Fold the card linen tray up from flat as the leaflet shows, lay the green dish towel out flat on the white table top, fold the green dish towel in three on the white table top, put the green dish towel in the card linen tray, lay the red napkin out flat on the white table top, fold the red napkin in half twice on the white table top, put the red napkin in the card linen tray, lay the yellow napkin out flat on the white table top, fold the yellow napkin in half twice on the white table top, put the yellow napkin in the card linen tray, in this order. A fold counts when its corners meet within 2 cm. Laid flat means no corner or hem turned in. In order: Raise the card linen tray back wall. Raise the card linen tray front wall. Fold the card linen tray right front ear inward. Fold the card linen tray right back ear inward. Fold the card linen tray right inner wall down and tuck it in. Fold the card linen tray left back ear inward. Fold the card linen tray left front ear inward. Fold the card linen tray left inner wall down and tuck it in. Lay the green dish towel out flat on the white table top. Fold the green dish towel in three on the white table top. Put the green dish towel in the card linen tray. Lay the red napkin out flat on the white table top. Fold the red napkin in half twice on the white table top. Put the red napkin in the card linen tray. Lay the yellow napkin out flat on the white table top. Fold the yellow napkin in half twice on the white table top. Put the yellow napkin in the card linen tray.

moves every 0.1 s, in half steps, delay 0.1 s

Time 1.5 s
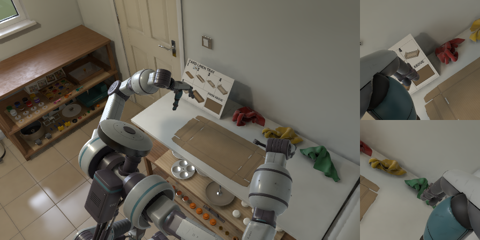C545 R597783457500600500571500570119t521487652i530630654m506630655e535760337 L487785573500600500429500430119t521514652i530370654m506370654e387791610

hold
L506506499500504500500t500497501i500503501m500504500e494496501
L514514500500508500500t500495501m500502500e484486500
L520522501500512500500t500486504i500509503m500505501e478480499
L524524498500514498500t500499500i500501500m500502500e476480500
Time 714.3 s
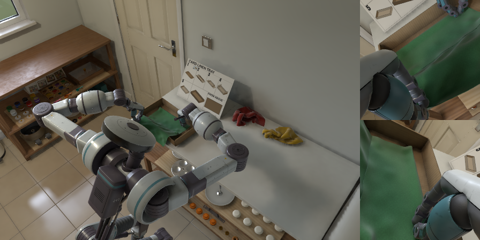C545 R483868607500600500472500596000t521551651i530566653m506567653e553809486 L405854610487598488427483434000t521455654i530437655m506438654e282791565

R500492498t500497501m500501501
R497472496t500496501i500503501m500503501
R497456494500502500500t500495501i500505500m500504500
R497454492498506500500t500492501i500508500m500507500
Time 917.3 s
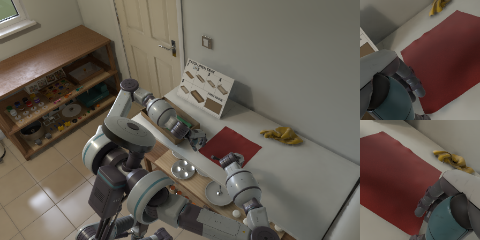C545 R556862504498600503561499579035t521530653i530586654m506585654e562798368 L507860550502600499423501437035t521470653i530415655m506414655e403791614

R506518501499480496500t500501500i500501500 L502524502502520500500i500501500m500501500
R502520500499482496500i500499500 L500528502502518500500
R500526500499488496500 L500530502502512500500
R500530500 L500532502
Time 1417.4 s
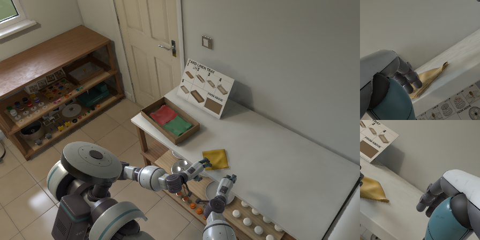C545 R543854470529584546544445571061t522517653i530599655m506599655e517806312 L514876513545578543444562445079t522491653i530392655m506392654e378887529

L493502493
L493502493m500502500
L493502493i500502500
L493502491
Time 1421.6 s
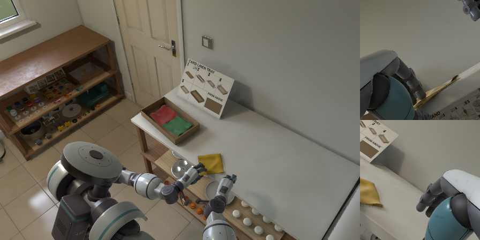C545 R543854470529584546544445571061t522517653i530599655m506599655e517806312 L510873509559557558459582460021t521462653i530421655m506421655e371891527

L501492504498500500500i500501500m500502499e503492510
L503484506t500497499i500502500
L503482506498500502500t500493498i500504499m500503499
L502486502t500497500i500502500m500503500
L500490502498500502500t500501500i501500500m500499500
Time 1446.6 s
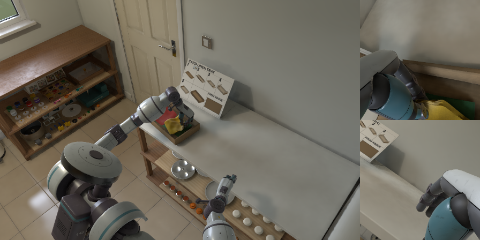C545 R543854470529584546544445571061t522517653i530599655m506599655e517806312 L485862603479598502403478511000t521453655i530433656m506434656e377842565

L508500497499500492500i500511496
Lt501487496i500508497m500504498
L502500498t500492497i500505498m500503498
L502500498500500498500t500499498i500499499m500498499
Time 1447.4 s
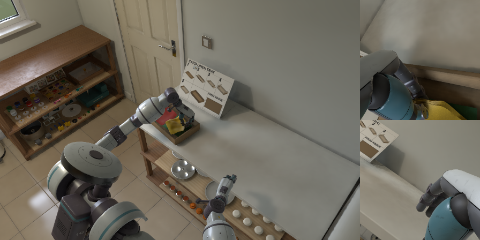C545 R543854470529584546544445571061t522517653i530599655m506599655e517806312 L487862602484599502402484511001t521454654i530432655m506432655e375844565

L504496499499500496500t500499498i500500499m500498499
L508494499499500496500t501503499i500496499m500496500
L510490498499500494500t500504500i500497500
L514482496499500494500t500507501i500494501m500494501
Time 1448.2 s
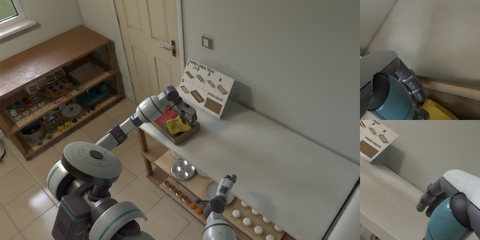C545 R543854470529584546544445571061t522517653i530599655m506599655e517806312 L491856601491600501401491511016t521460653i529424655m506424654e377843565

L502462502t500501500i500499500m500499500
L500466500t500504500i500496500m500496500
L498468500500500502500t500501500i500499500m500499500
L496470501t500505500i500496500m500495500
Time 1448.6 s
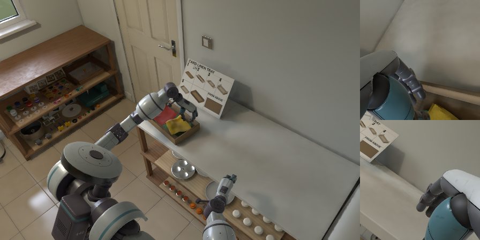C545 R543854470529584546544445571061t522517653i530599655m506599655e517806312 L491849601491600501401491511023t521464653i529420655m505420654e378839566

L492472503t500501500i500499500m500499500
L490476503t500504500i500496500m500496500
L490476503500500502500t500501500i500499500m500499500
L490478503t501504500i500496500m500496500
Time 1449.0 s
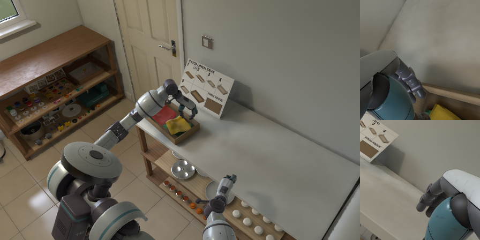C545 R543854470529584547544445571061t522517653i530599655m506599655e517806312 L490843602491600501401491511029t521467653i529417655m505417654e379836567

L492480503
L494488501
Lt500501500
L500502500
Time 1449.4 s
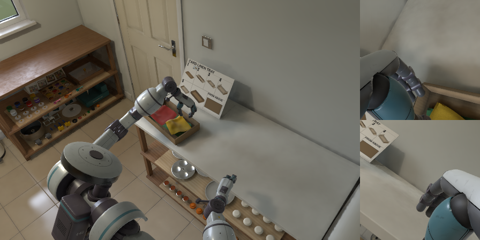C545 R543854470529584547544445571061t522517653i530599655m506599655e517806312 L488839602490599501401490511036t522470653i529414655m505413654e379834568

hold
L498498500t500502500i500498500m500499500
L485486496500494498500t500504500i500496500m500496500
L471472494501490494500t500502500i500499500m500499500
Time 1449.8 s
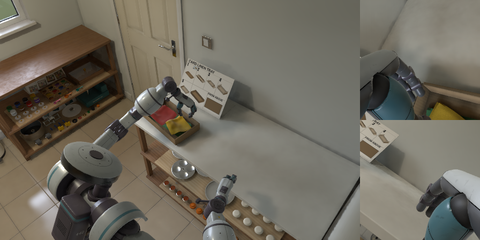C545 R543854470529584546544445571061t522517653i530599655m506599655e517806312 L488839602490599501401490511037t522471653i530413655m505413654e379834568

L458464492500488490500t500504500i500497500m500496500
L452460493500486490500t500501500i500499500m500499500
L452460491498486490500t500505500i500495500m500495500
L450460491498484490500t500501500i500499500m500499500
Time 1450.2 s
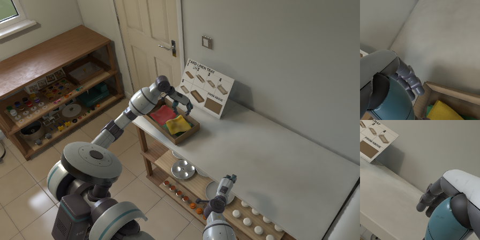C545 R543854470529584547544445571061t522517653i530599655m506599655e517806312 L481832601496600501400496502045t521474653i530410655m505409655e370836569

L442464489498482490500t500504500i500496500m500496500
L433468488500480488500t500501500i500499500m500499500
L426474491500480488500t500505500i500496500m500496500
L424480493500478488500t500501500i500499500m500499500
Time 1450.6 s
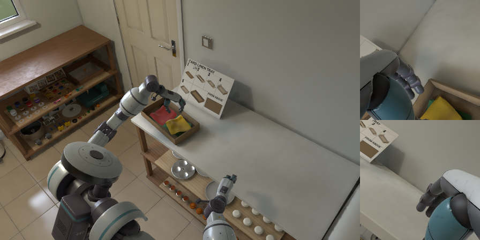C545 R543855470529584547544445571061t522517653i530599655m506599655e517806312 L470825599504600501401504490051t521478653i530406655m505406655e357839570

L420486494502476490500t500504500i500496500m501496500
L418490494504476489500t500501500i500499500m501499500
L416490493504476489500t500504500i500496500m500496500
L416490493502476490500t500501500i500499500m500499500
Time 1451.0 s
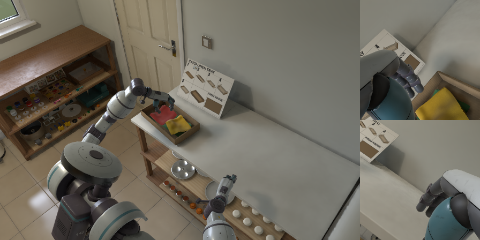C545 R543854470529584547544445571061t522517653i530599655m506599655e517806312 L454821598512599505405513473057t521481653i530403655m506403655e339844568

L418490494503476491500t500504500i500496500m500496500
L420492496503478491500t500501500i500499500m500499500
L425494497503480491500t500504500i500496500m500496500
L429498499503482493500t500501500i500499500m500499500
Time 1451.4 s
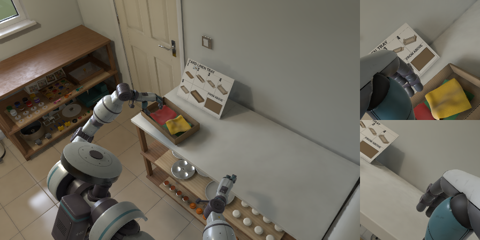C545 R543854470529584547544445571061t522517653i530599655m506599655e517806312 L437819597519598510412521458063t521483653i530400655m506400655e319845564

L435498498503482493500t500505500i500496500m500496500
L441498499501484496500t501501500i500499500m500499500
L445498500501484496500t501504500i500496500m500496500
L450498502501486496500t500507500i500494500m500494500
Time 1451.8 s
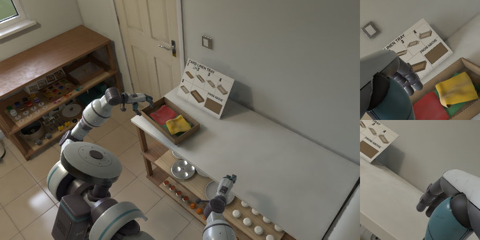C545 R543854470529584547544445571061t522517653i530599655m506599655e517806312 L423818596522596515419527448069t521487653i530397655m506397655e303846558

L468500501502492498500t500510500i500490500m500491500
Lt500511500i500489500m500489500
L500502500t500511500i500489500m500489500
Lt500511500i500489500m500489500
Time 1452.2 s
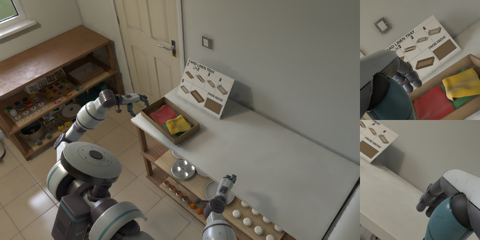C545 R543854470529584547544445571061t522517653i530599655m506599655e517806312 L416818597524596517423529443088t521496653i530388655m506388655e297847555

Lt500511500i500489500m500489500
Lt500511499i500494500m500489500
Li500494499
hold
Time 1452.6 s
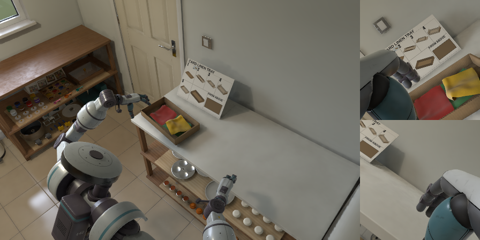C545 R543854470529584546544445571061t522517653i530599655m506599655e517806312 L416818597523596517423529443117t521510653i530373654m506374655e297846555

hold
L507502507500508498500t500497501i500501501m500503500
L515502516500518498500t500495502m500501500
L521506521500522498500i500504500m500504499
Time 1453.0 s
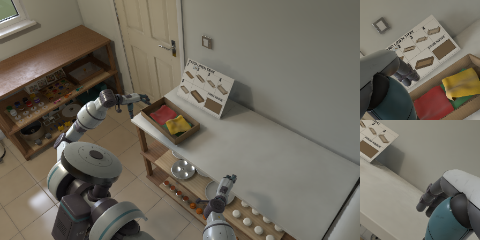C545 R543854470529584547544445571061t522517653i530599655m506599655e517806312 L417818597524596517422529444119t521514652i530372654m506370655e297847555

L523508521502524498500t500496501i500505501m500504500
L525510520501526496500t500495500i500506500m500505500
L527510520501528496500t500495500i500505500m500506500
L532516521501530496500t500496500i500504500
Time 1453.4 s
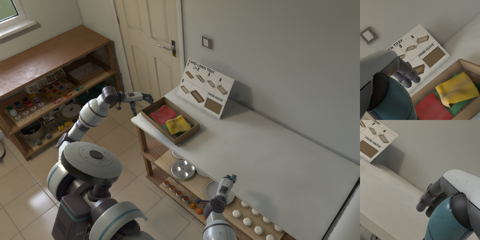C545 R543854470529584546544445571061t522517653i530599655m506599655e517806312 L422820601528595513414531459110t521507653i530378655m506375655e301848556

L534522525501532496500t500495500i500505500m500505500
L536528527499534496500t500493500i500505500m500507500
L538530527499536496500t500490500i500505500m500510500
L544532526501538496500t500490500i500505500m500511500
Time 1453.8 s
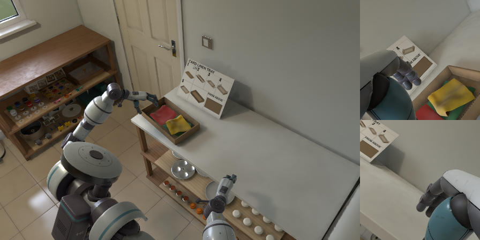C545 R543854470529584546544445571061t522517653i530599655m506599655e517806312 L429824606532594507408533480096t521500653i530385655m506382654e308850558

L550536525501538494500t500496500i500506500m500505500
L557542518499536494500t500496500i500508500m500505500
L563546513499536494500t500496500i500505500m500505500
L564550508499534494500t500497500i500505500
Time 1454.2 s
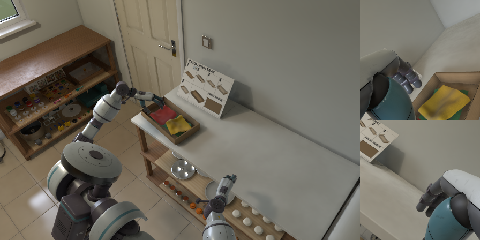C545 R543854470529584546544445571061t522517653i530599655m506599655e517806312 L439831610536593497407537505080t521492653i530392655m506392654e322853561

L559552505499534494500t500496500i500505500m500505500
L549554503499530494500t500497500i500505500m500505500
L539550502499528494500t500496500i500505500m500505500
L526550500499522496500t500496500i500505500m500505500
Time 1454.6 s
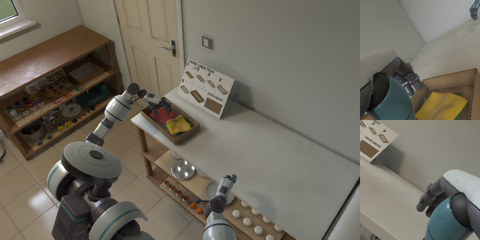C545 R543855470529584546544445571061t522517653i530599655m506599655e517806312 L451842611539591487413541527069t521487653i530398655m506398654e338856562

L516548498502514498500t500496500i500504500m500504500
L510552497502506500500t500496500
L506548497t500501500m499500500
L504530499t500497500i500503500m500501500
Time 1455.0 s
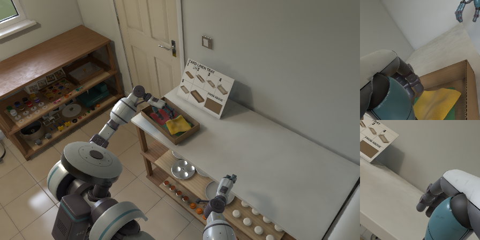C545 R543854470529584546544445571061t522517653i530599655m506599655e517806312 L455852610539590483418543537059t521483653i530403655m506404654e343859561

L502512500t500499500i500501500m500501500
Li500501500
Lt500498500i500499500m500499500
Lm500499500
Lt500499500
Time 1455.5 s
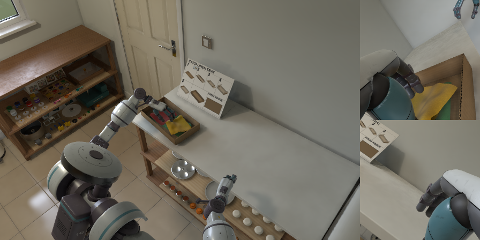C545 R543854470529584546544445571061t522517653i530599655m506599655e517806312 L456856610539591483417543537056t522481653i530404655m506404654e343860560

L500502502
L504504501
L508506501
L510508500
L509510503
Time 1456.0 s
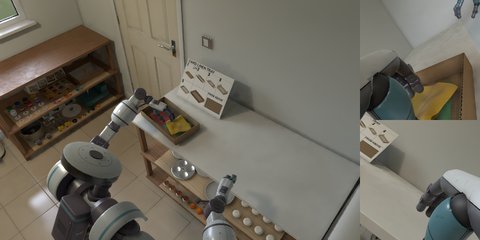C545 R543854470529584546544445571061t522517653i530599655m506599655e517806312 L457857610539590483417543537056t522480653i530404655m506404654e344860560

L506512501
L506512499
L504512499
L504508499
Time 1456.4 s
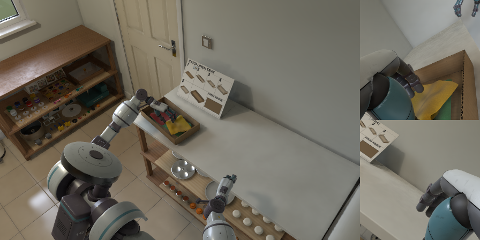C545 R543854470529584546544445571061t522517653i530599655m506599655e517806312 L458859610539590483417543537056t522480653i530404655m506404654e345861559

L504504499
L506502499
L506500499
hold
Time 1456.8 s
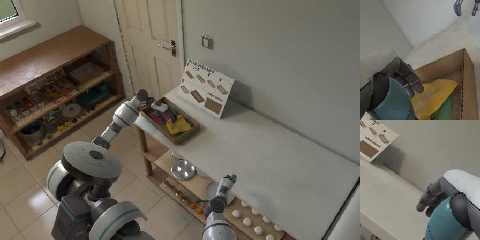C545 R543854470529584546544445571061t522517653i530599655m506599655e517806312 L459860610539590483417543537056t522480653i530404655m506404654e346861559

hold
L502500500
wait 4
L500496498
L500494498
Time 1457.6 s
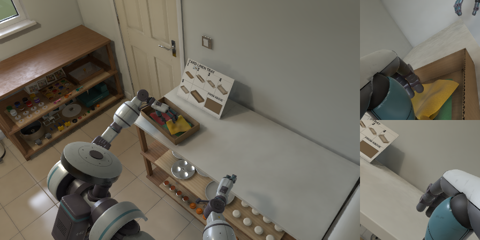C545 R543854470529584546544445571061t522517653i530599655m506599655e517806312 L460860610539591483417543537056t522480653i530404655m506404654e347861559

L502490498
L502490500
L504488499
L504488499
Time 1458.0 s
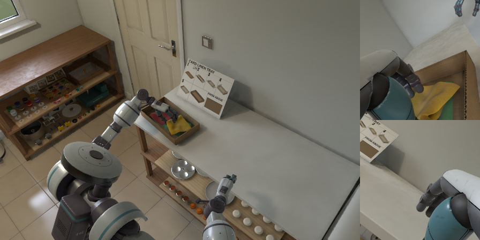C545 R543854470529584546544445571061t522517653i530599655m506599655e517806312 L460858610539591483417543537056t522480653i530404655m506404654e347861559

L504486499
L502488500
L502490500
L502492500
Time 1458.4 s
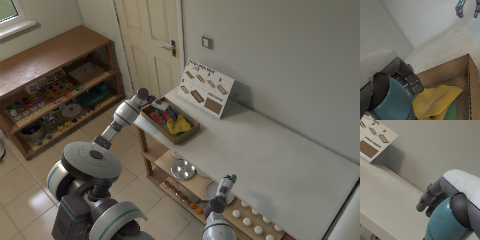C545 R543854470529584546544445571061t522517653i530599655m506599655e517806312 L461856610539591483417543537056t522480653i530404655m506404654e347860560

hold
hold
hold
hold
hold
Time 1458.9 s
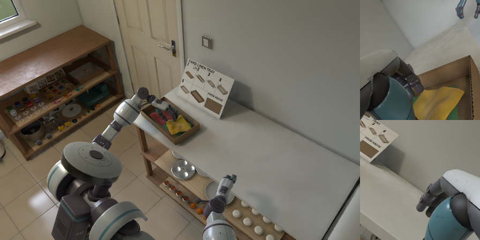C545 R543854470529584546544445571061t522517653i530599655m506599655e517806312 L461855610539591483417543537056t522480653i530404655m506404654e348859560

hold
L498488500
L498474500
L494466503500498500500
L492466503500496502500t500502500i500498500m500499500
L490464503500492502500m500498500
